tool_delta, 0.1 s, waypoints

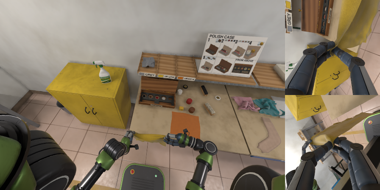R 156 766 210, -73 64 22, 52 74 -43, 0, tips 0 -5 146, 12 5 148, -12 3 147. L -69 766 243, 29 57 77, 0 80 -60, 0, tips 0 6 146, 12 -3 148, -12 -3 147. Base. Camera 1811, 0 80 60, 100 0 0

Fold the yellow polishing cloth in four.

R510537532500499501500t500511495i500492496m500492496 L491540529501500500500t500490495i500510495m500508496 B500500500
